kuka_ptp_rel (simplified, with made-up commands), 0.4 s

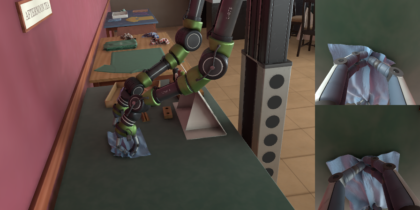R joints -18 9 56 -19 -28 -153, 526 -98 17, -1 0 -100, -100 -7 1, 0, tips 0 -14 143, 12 -2 145, -12 -4 144. L joints -20 8 58 -29 -32 -135, 510 93 16, -1 -1 -100, 100 7 -1, 0, tips 0 9 144, 12 -7 145, -12 -7 145. Torso joints 840. Base. Camera 454 1189 743, -7 -90 -42, -99 11 -7

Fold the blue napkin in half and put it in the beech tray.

R: PTP_REL {A1 -0.13, A2 -1.18, A3 3.77, A4 1.22, A5 -2.48, A6 -1.35}
R: SET_middle({middle_x 0.0, middle_y -1.0, middle_z -0.1})
L: PTP_REL {A1 -0.03, A2 -1.09, A3 3.56, A4 1.72, A5 -2.17, A6 -2.06}
